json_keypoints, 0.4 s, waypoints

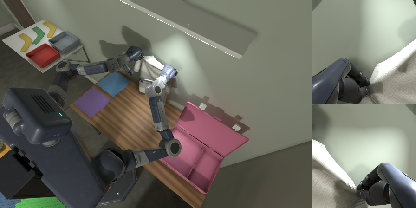R 692 -110 432, 67 0 -74, 74 13 66, 0, tips 16 40 125, 22 51 126, 4 49 126, -13 47 121, -28 49 109. L 694 111 431, 67 -1 -74, -74 14 -66, 0, tips 14 -39 124, 22 -51 126, 5 -50 126, -12 -46 122, -28 -49 109. Base. Camera 99 -377 1161, 43 25 -87, 58 -81 6
{"right": {"points": [611.2, -109.2, 521.4, 684.2, -110.9, 425.6, 698.9, -108.3, 438.9], "thumb": [15.8, 39.5, 125.0], "index": [22.1, 51.1, 125.9], "middle": [4.3, 48.7, 125.8], "ring": [-12.5, 46.6, 121.2], "little": [-27.6, 48.9, 109.3]}, "left": {"points": [613.6, 111.8, 520.2, 686.4, 112.6, 424.4, 701.1, 109.7, 437.6], "thumb": [14.2, -39.1, 124.1], "index": [21.8, -50.8, 125.8], "middle": [5.5, -50.4, 125.8], "ring": [-12.5, -46.5, 121.9], "little": [-27.6, -48.9, 109.3]}, "base": [0.0, 0.0, 0.000]}

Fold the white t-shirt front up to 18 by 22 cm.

{"right": {"points": [603.9, -109.2, 518.4, 676.9, -111.0, 422.6, 691.6, -108.4, 435.9], "thumb": [19.7, 76.8, 104.8], "index": [18.7, 29.0, 114.5], "middle": [5.2, 38.1, 120.0], "ring": [-12.5, 46.5, 121.1], "little": [-27.0, 49.2, 109.2]}, "left": {"points": [606.2, 112.1, 517.6, 679.0, 112.8, 421.7, 693.8, 109.9, 435.0], "thumb": [19.2, -72.9, 107.0], "index": [18.4, -28.2, 114.7], "middle": [5.1, -39.8, 120.0], "ring": [-12.5, -46.4, 122.0], "little": [-27.0, -49.1, 109.2]}, "base": [0.2, -0.2, 0.000]}
